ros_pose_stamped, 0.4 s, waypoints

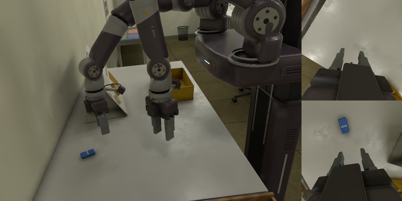R 531 52 92, -1 0 -100, 33 -94 0, 54. L 322 171 118, 0 0 -100, 61 -79 0, 46. Base. Camera 377 806 556, -3 -89 -45, -99 8 -8
right_pose: {position: {x: 0.5313, y: 0.0516, z: 0.0919}, orientation: {x: 0.985, y: 0.170, z: -0.005, w: 0.002}}
right_gripper: {position: 0.0540}
left_pose: {position: {x: 0.3219, y: 0.1712, z: 0.1183}, orientation: {x: -0.947, y: -0.320, z: 0.002, w: 0.001}}
left_gripper: {position: 0.0456}
base: {forward: 0.0000, left: 0.0000, turn_left: 0.000}

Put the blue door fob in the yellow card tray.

right_pose: {position: {x: 0.5307, y: 0.0513, z: 0.0924}, orientation: {x: 0.985, y: 0.170, z: -0.004, w: 0.001}}
left_pose: {position: {x: 0.3212, y: 0.1708, z: 0.1186}, orientation: {x: -0.947, y: -0.320, z: 0.002, w: 0.002}}
base: {forward: 0.0441, left: -0.0017, turn_left: -0.001}
